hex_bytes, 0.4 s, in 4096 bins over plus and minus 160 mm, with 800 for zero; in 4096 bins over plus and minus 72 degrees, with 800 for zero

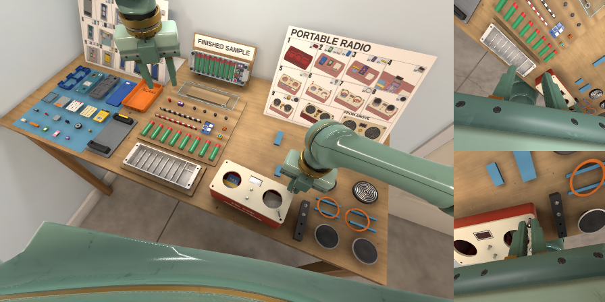R 179 540 219, -6 100 -1, 88 5 -47, 8. L -150 338 399, 0 100 0, 99 0 17, 43. Base. Camera 638, 0 85 53, 100 0 0

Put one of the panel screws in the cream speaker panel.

80F80184E7F87F27F2FFF8008008008008008009C4800800800
